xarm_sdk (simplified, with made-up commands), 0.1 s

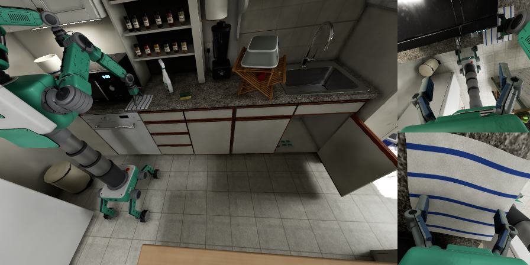R 525 -245 890, 1 -1 -100, -100 -1 -1, 116. L 475 -2 1289, 0 0 -100, 0 -100 0, 116. Base. Camera -467 -941 1581, 65 14 -75, 8 -99 -12
right.set_servo_cartesian([524.8, -245.4, 890.4, -179.5, -0.3, -89.6])
right.set_gripper_position(850)
left.set_servo_cartesian([475.2, -2.5, 1289.1, -179.9, 0.2, 0.0])
left.set_gripper_position(850)
base.move(0.0, 0.0, 0.0)

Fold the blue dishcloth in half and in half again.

right.set_servo_cartesian([506.4, -245.1, 906.9, -174.6, 0.0, -89.6])
right.set_gripper_position(756)
left.set_servo_cartesian([474.5, -2.5, 1289.2, -179.9, 0.1, 0.0])
base.move(0.1, 0.2, 0.0)
